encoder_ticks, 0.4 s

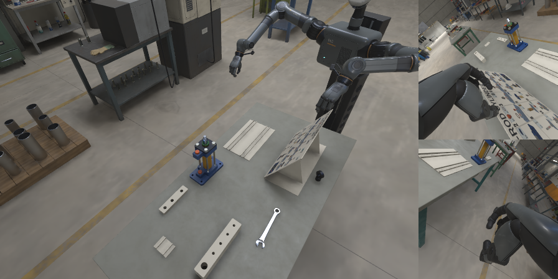R joints 90 102 -116 101 119 -26 -22, 540 -482 932, 0 0 -100, 94 34 0, 14, tips 17 26 108, 26 67 109, 6 44 75, -13 41 67. L joints 91 94 -85 120 75 -60 62, 599 290 1120, 1 -5 -100, -99 -13 -1, 23, tips 16 -19 124, 26 -73 125, 6 -44 75, -13 -40 67. Torso joints 664. Base. Camera 1516 788 1839, -34 -62 -70, -85 53 -6
3077,3208,731,3202,3397,1756,1795,14,17,26,108,26,67,109,6,44,75,-13,41,67,3085,3118,1081,3416,2897,1368,2754,23,16,-19,124,26,-73,125,6,-44,75,-13,-40,67,664,0,0,2048

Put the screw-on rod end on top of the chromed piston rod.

3077,3208,730,3202,3396,1756,1796,14,17,25,108,26,67,110,6,44,74,-13,41,66,3050,3141,1075,3258,3011,1469,2545,22,17,-19,123,26,-73,125,6,-44,75,-13,-40,67,663,0,0,2048
